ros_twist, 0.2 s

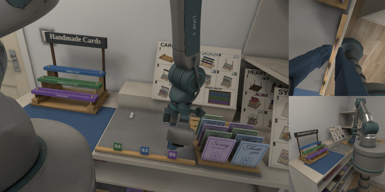R 167 -419 85, 1 0 -100, -93 36 -1, 13. Base. Camera -216 -193 478, 86 -25 -45, -24 -97 8

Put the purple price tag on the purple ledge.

twist: {linear: {x: -0.015, y: -0.009, z: -0.047}, angular: {x: 0.02, y: -0.01, z: 0.02}}
gripper: {position: 0.013}
cmd_vel: {linear: {x: 0.000, y: 0.000}, angular: {z: 0.00}}
